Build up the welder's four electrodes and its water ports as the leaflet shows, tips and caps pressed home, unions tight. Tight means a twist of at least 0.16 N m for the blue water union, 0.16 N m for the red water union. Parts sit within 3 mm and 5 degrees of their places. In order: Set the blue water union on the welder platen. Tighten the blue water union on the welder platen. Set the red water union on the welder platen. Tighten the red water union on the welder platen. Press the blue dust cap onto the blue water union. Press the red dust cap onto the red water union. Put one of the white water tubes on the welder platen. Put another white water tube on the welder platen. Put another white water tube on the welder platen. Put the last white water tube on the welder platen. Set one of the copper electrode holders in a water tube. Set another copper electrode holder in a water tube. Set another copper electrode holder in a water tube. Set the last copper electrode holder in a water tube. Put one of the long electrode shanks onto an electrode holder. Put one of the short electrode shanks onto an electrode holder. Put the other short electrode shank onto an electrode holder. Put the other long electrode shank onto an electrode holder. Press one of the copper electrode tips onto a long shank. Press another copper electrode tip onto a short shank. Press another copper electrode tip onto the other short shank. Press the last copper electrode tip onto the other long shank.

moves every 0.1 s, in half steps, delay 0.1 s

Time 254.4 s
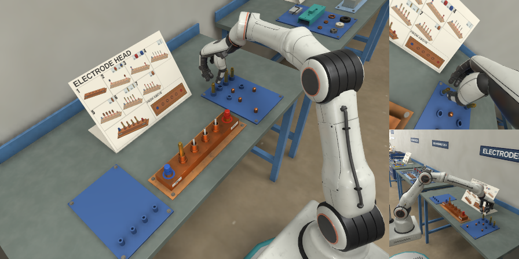C547 R511687491500600500425500566023t521544677i534589678m509589678r486557594l470555584e570602377

hold
hold
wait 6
R502516497
R502532497
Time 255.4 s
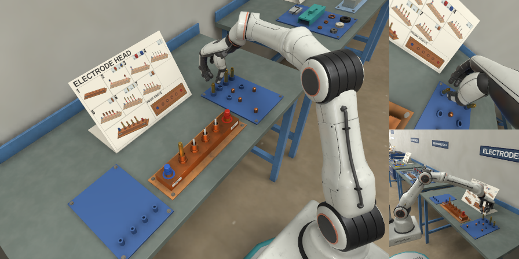C547 R510687491500600500425500566023t521544677i534589678m509589678r486557594l470555584e570602376

R501540498
R501536498
R501528498
R501518498
